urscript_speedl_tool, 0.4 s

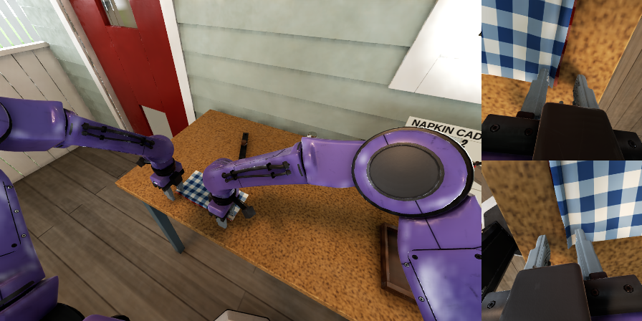R -47 551 293, 0 100 0, 47 0 88, 37. L -239 554 396, 0 100 0, -47 0 -88, 36. Base. Camera 574, 0 70 71, 100 0 0

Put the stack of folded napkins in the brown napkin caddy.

speedl(in_tool([0.000, 0.009, 0.005, 0.00, 0.00, 0.00]), a=5) # right
rq_move(183) # right
speedl(in_tool([0.001, -0.011, 0.004, 0.01, 0.00, 0.00]), a=5) # left
rq_move(181) # left
set_base([0.000, 0.000, 0.000])
